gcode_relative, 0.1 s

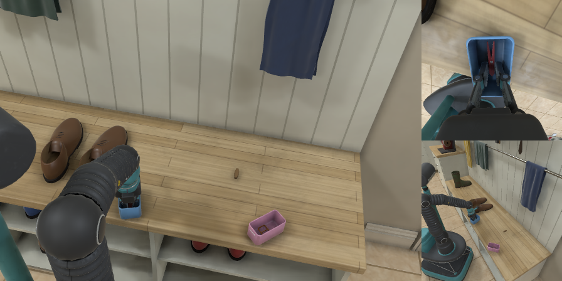R 272 293 24, 7 16 -99, 92 -40 1, 14. Camera -8 -450 1072, 42 57 -71, 83 -56 5

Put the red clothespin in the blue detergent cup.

G91 G1 X0.0 Y0.0 Z0.0 A0.0 B0.0 C0.0 S27.1
